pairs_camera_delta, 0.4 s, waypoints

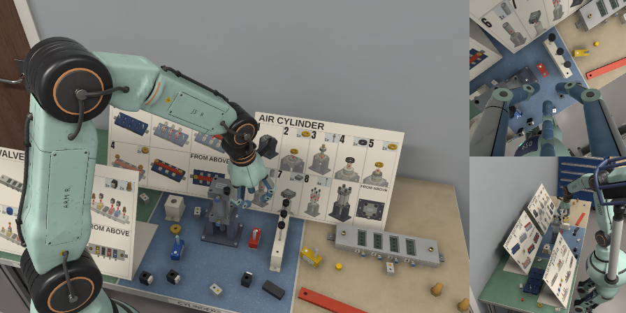R 48 99 1028, 19 65 73, 24 69 -68, 30, tips 0 -23 147, 20 12 146, -19 11 146. Base. Camera 979, 0 -74 -67

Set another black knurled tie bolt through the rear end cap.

position x=+36 y=+29 z=+7 rotation rx=-2.4 ry=-10.8 rz=-22.4 grip=-1 index index_x=+0 index_y=+0 index_z=+0 middle middle_x=+0 middle_y=+0 middle_z=+0 | base forward=+0 left=+0 turn_left=+0.0
